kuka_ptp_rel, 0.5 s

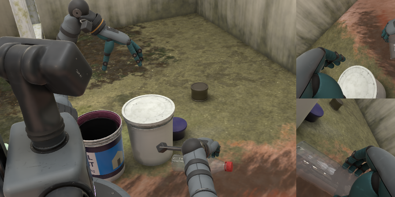R joints 67 5 -83 82 41 -49 28, 478 164 168, 19 10 -98, 56 81 19, 53, tips 15 12 125, 21 80 126, 4 80 125, -12 80 122, -28 76 109. L joints -36 87 97 107 101 -112 12, 289 384 477, 0 0 -100, -99 13 0, 96, tips 15 12 123, 21 -106 124, 4 -106 125, -13 -107 122, -28 -104 102. Torso joints 6. Camera 132 -583 927, 20 83 -52, 95 -28 -9

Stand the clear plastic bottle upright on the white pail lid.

R: PTP_REL {A1 1.83, A2 4.07, A3 -2.72, A4 9.98, A5 -9.47, A6 6.17, A7 -4.30}
R: GRIP(37.8)
R: SET_thumb({thumb_x 0.1, thumb_y 1.7, thumb_z -0.6})
L: PTP_REL {A1 -0.66, A2 1.67, A3 -1.35, A4 -3.98, A5 1.05, A6 1.51, A7 -4.85}
